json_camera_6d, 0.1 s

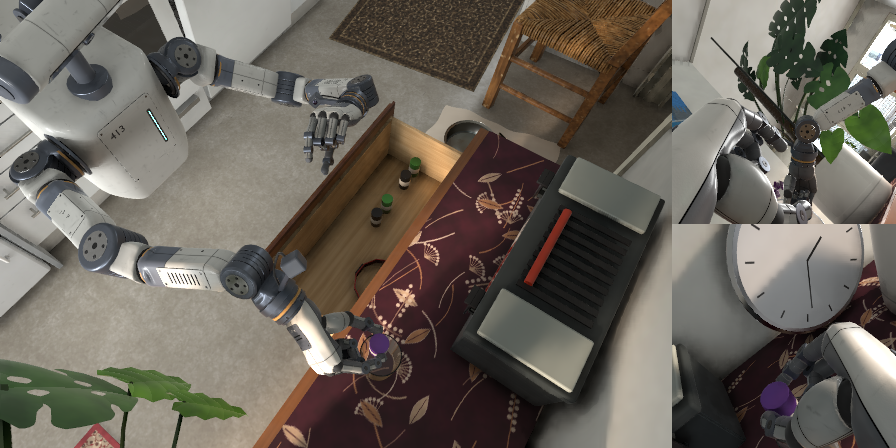R 61 181 650, 87 13 47, 8 91 -40, 14, tips 15 26 124, 16 65 125, 6 45 63, -10 43 56, -22 41 51. L -34 -117 816, -19 97 -14, 39 21 90, 33, tips 15 -13 124, 15 -80 125, 6 -44 74, -10 -40 66, -21 -39 60. Camera 1053, -3 -45 -89
{"right": {"position": [0.061, 0.181, 0.650], "rotation": [0.481, -0.384, -0.788, 0.082, 0.915, -0.396], "gripper": 0.014, "thumb": [0.015, 0.026, 0.124], "index": [0.016, 0.065, 0.125], "middle": [0.006, 0.045, 0.063], "ring": [-0.010, 0.043, 0.056], "little": [-0.022, 0.041, 0.051]}, "left": {"position": [-0.034, -0.117, 0.816], "rotation": [-0.899, -0.118, 0.422, 0.392, 0.212, 0.895], "gripper": 0.033, "thumb": [0.015, -0.013, 0.124], "index": [0.015, -0.080, 0.125], "middle": [0.006, -0.044, 0.074], "ring": [-0.010, -0.040, 0.066], "little": [-0.021, -0.039, 0.060]}}

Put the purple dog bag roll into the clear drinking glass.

{"right": {"position": [0.068, 0.188, 0.649], "rotation": [0.486, -0.422, -0.766, 0.080, 0.894, -0.441], "gripper": 0.000, "thumb": [0.016, 0.040, 0.120], "index": [0.018, 0.051, 0.121], "middle": [0.006, 0.045, 0.063], "ring": [-0.010, 0.043, 0.056], "little": [-0.021, 0.041, 0.052]}, "left": {"position": [-0.035, -0.117, 0.816], "rotation": [-0.899, -0.118, 0.421, 0.391, 0.212, 0.895], "gripper": 0.034, "thumb": [0.015, -0.013, 0.124], "index": [0.015, -0.080, 0.125], "middle": [0.006, -0.044, 0.074], "ring": [-0.010, -0.041, 0.066], "little": [-0.021, -0.039, 0.060]}}
